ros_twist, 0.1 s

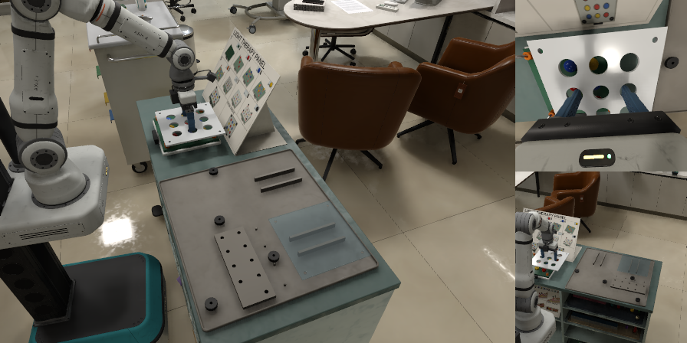R 468 121 99, 0 0 -100, 14 -99 0, 76. Base. Camera 452 -918 781, 18 73 -66, 97 -22 1

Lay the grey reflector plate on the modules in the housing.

twist: {linear: {x: -0.043, y: 0.167, z: -0.016}, angular: {x: 0.00, y: 0.00, z: 0.00}}
gripper: {position: 0.066}
cmd_vel: {linear: {x: 0.000, y: 0.000}, angular: {z: 0.00}}
